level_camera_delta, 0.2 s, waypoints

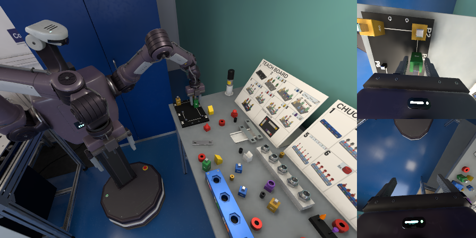R -259 449 343, 0 100 0, 76 0 64, 110. L 40 656 892, -1 100 0, 97 0 25, 44. Base. Camera 707, -7 66 75, 99 11 0

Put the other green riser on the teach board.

R500500500500500500500 L500481500500500499500 B500500500
